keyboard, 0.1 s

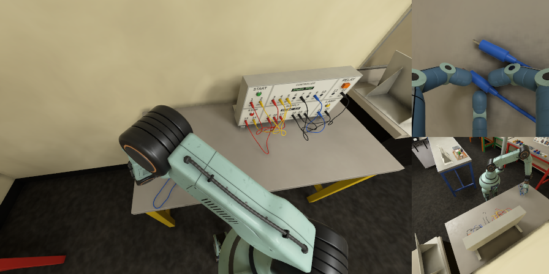R -152 754 351, 32 82 48, -46 58 -67, 22, tips 0 -20 133, 17 9 132, -17 9 132. Base. Head -9 54. Camera 762, 0 81 58, 100 0 0

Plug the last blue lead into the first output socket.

> w1 q3
